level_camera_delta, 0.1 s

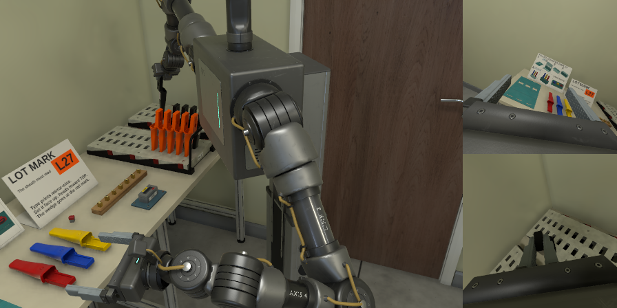R -349 585 1802, -44 58 69, 88 12 47, 14. L -285 537 568, -97 7 25, 24 -17 96, 110. Base. Camera 871, -2 49 87, 100 4 0

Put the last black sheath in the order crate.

R507501470507460497486 L501499500500500500500 B500500500
